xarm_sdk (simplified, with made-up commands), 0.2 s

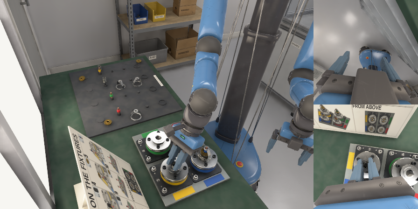R 730 -68 83, 41 -13 -91, -29 -96 0, 18. L 477 240 46, 0 0 -100, 0 -100 0, 94. Base. Camera 1133 81 704, -66 -36 -66, -49 87 2
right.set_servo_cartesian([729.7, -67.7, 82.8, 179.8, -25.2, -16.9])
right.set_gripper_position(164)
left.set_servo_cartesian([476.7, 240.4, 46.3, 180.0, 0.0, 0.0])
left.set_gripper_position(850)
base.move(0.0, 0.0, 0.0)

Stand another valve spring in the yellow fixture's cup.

right.set_servo_cartesian([729.8, -67.5, 82.2, 179.8, -25.2, -17.0])
right.set_gripper_position(272)
